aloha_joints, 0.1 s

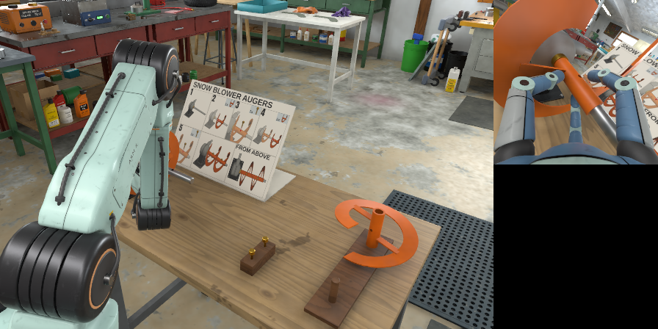R joints -35 48 128 156 91 -96, 377 424 137, 52 85 0, 85 -52 0, 43, tips 0 -29 146, 25 15 146, -26 15 146. Torso joints 255. Base. Camera -154 -451 694, 64 59 -49, 68 -73 2
[-0.612, 0.830, 2.238, 2.725, 1.586, -1.676, 0.30, 0.000, -0.029, 0.146, 0.025, 0.015, 0.146, -0.026, 0.015, 0.146, 0.255, 0.000, 0.000, 0.000]

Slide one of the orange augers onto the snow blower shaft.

[-0.612, 0.831, 2.245, 2.725, 1.593, -1.679, 0.32, 0.000, -0.033, 0.147, 0.026, 0.015, 0.146, -0.027, 0.015, 0.146, 0.255, 0.000, 0.000, 0.000]
